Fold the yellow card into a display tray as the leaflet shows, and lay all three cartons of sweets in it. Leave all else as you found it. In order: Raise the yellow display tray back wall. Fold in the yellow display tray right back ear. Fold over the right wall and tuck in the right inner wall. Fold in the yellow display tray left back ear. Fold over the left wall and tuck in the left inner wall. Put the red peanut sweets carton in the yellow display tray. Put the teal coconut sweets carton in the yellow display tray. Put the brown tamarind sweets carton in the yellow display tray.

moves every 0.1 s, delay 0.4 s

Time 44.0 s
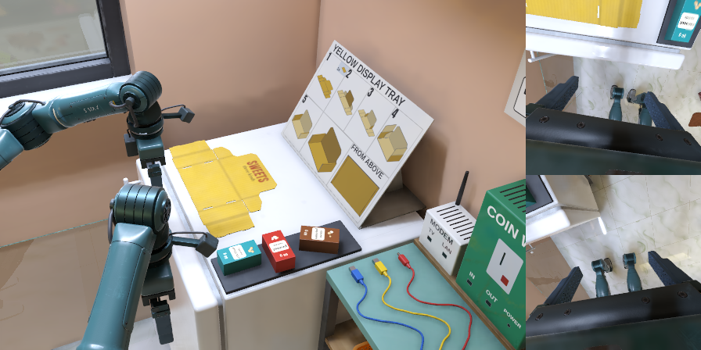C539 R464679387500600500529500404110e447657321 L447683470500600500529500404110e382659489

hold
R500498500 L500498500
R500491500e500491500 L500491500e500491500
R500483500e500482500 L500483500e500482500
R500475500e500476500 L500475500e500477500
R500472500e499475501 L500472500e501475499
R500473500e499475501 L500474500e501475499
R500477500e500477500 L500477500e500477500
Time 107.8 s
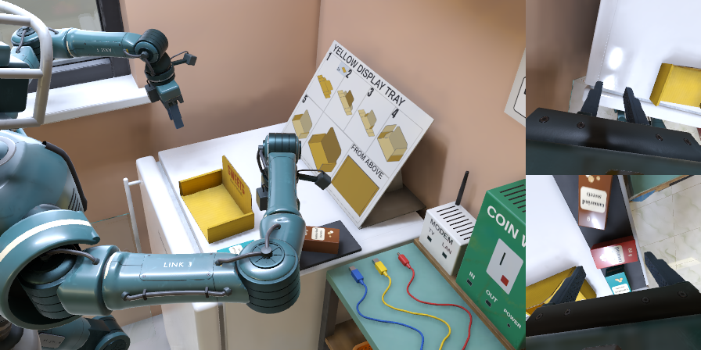C539 R513704454500600501527501404098e506649379 L449692541516598507543500410035e368646553

R501527500
R501527500
R500521500
R501514499
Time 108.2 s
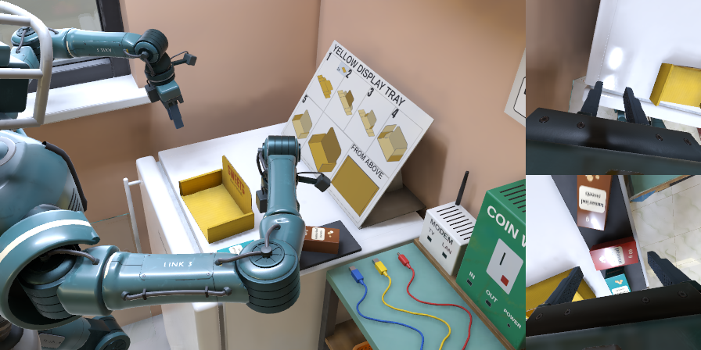C539 R513707454500600500527500404107e506649379 L449692541516598507543500410035e368646553

R500507499
hold
R500500500
hold
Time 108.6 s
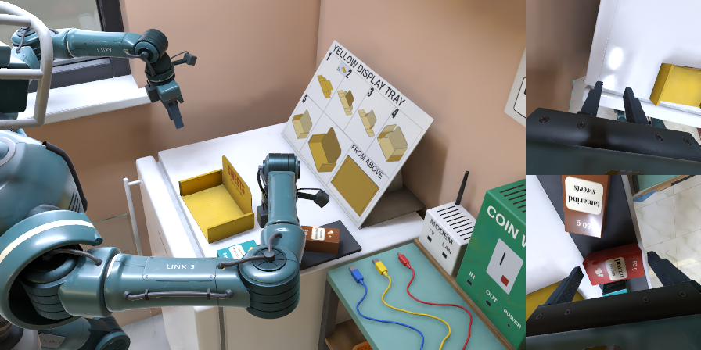C539 R513717454500600500528500404107e506653379 L449692541516598507543500410035e368646553

R500500500500500500495
R500500500
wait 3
R500500500500500500495
hold
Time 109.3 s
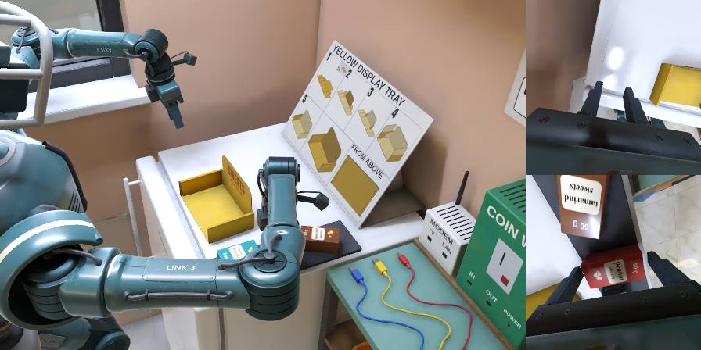C539 R513718454500600500528500404107e506654379 L449692541516598507543500410035e368646553

R500500500500500500495
hold
R500500500500500500495
hold
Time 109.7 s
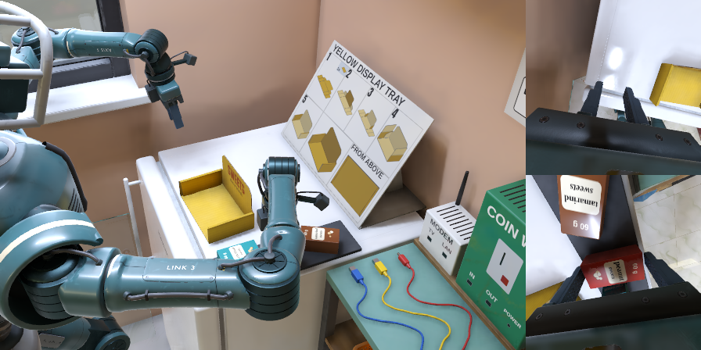C539 R513718454500600500528500404097e506654379 L449692541516598507543500410035e368646553

R500500500500500500495
hold
R500500500500500500495
hold
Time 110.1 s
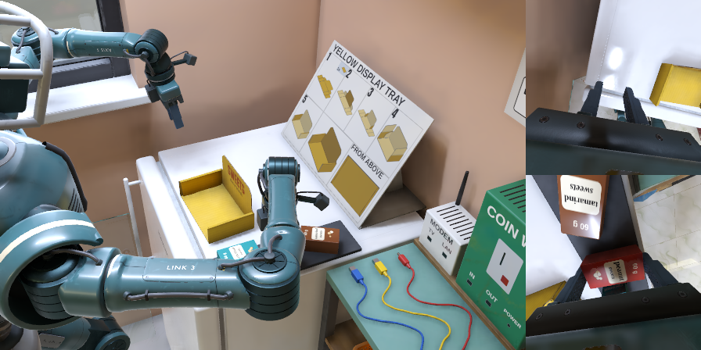C539 R513718454500600500528500404087e506654379 L449692541516598507543500410035e368646553

R500500500500500500495
R500499500
R500491500
R500481500
R500472500
R500468500
R500476500
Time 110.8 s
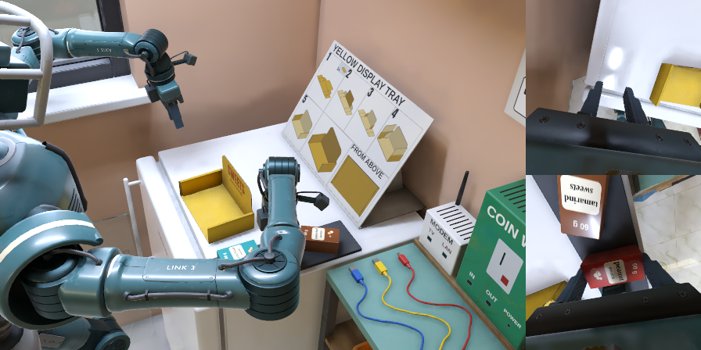C539 R513718454500600500528500404084e506654379 L449692541516598507543500410035e368646553

R500489500
hold
hold
R487500503
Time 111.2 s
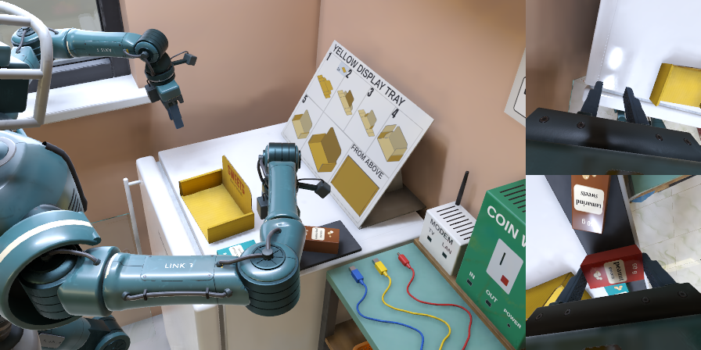C539 R513708454500600500528500404084e506650379 L449692541516598507543500410035e368646553

R474500505500501500500
R467500506500507500500
R468500507500515500500
R469500508500519500500
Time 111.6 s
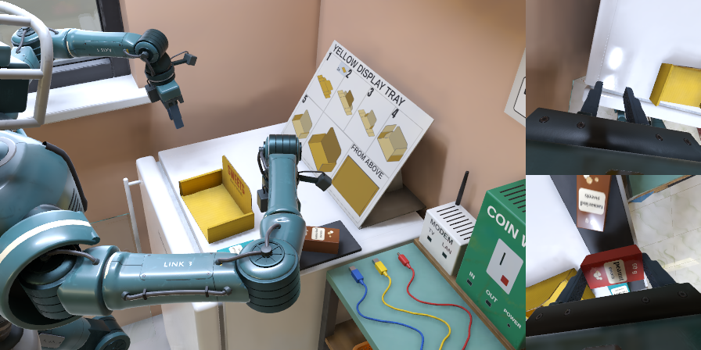C539 R513705454500600500528500404084e506649379 L449692541516598507543500410035e368646553

R471500509500519500500e499493513
R473499513501519500500e499494516
R475498516501520500500
R477499520500520500500
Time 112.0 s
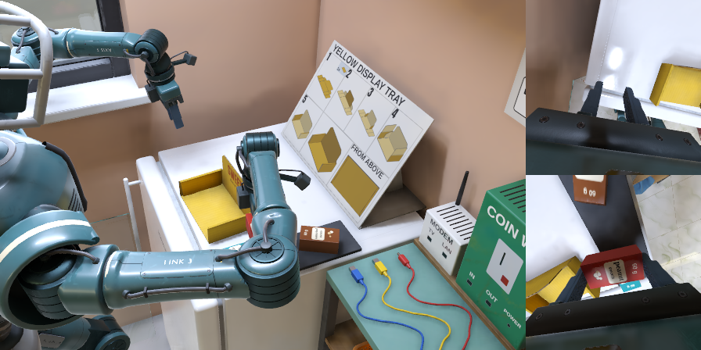C539 R502705456501600500517500402084e506649381 L449692541516598507543500410035e368646553

R480500523500519501500
R484500527500519501500
R487500528501519500500
R487501529500519500500
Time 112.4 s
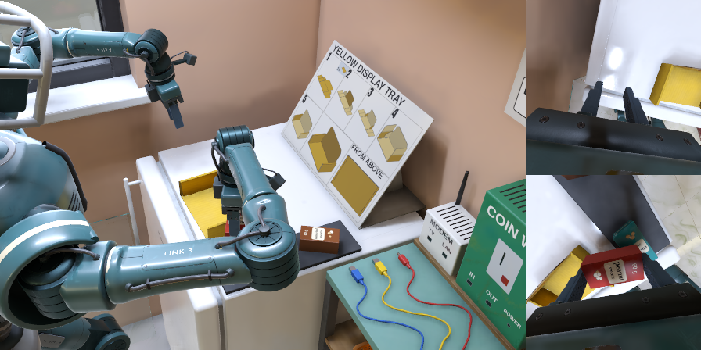C539 R491705461501600500489500401084e506647387 L449692541516598507543500410035e368646553

R486500529500519500500
R486500530500520500500
R487500530501520499500
R487500530501519499500
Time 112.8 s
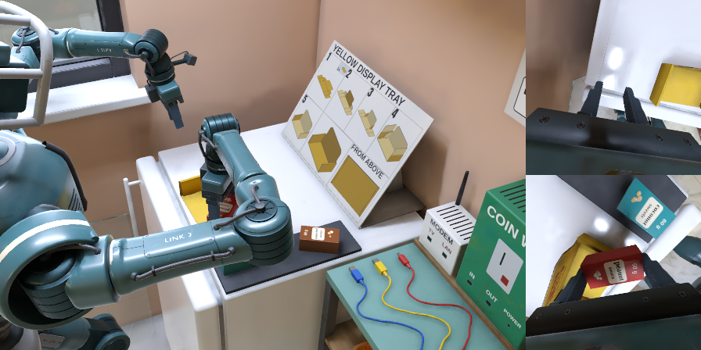C539 R484705471500600500463500407084e504647400 L449692541516598507543500410035e368646553

R487500530501519500500
R487502530500519500500
R488503529500519500500
R489504527500519500500
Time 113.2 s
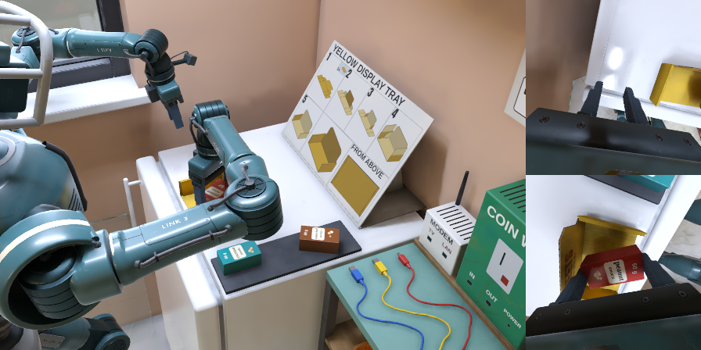C539 R478705484500600499438500422084e500646412 L449692541516598507543500410035e368646553

R490504523501518500500
R494503514501511500500
R498501505
hold
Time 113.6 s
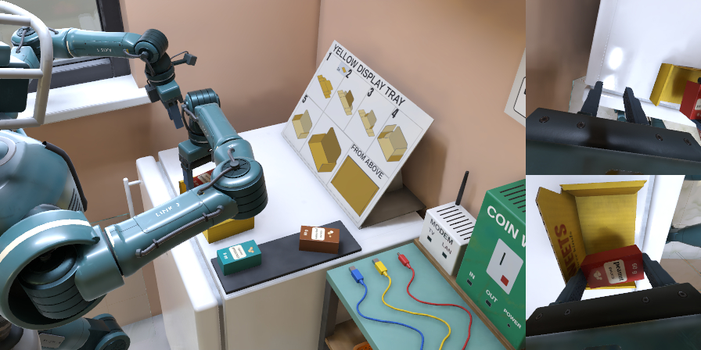C539 R473706496500600499419500442084e493647425 L449692541516598507543500410035e368646553

R500500500500500500500
hold
hold
R497499499500499499500
